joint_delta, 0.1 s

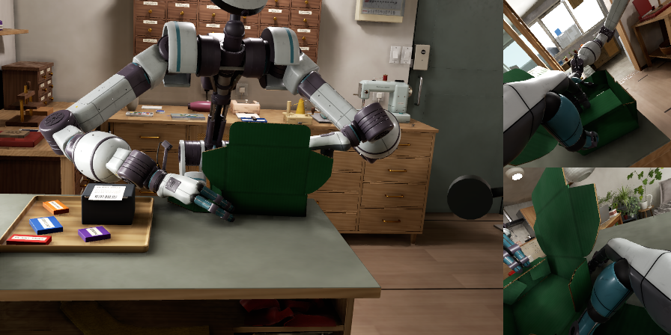R joints 56 54 -41 100 106 -28 12, 733 -163 877, -4 86 -52, 98 12 14, 119, tips 24 -45 132, 29 95 155, 6 138 150. L joints 78 30 -39 85 103 -88 -64, 729 63 948, -7 -31 -95, 24 92 -31, 52, tips 21 -22 153, 30 -95 154, 6 -94 153. Torso joints 435. Base. Camera 2173 -510 1361, -93 27 -24, 27 96 6

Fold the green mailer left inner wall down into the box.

R498497503498503500492500t497520512i500544491m500507495 L502497489496490494500502t500500500i500500500m501496504 B500500500
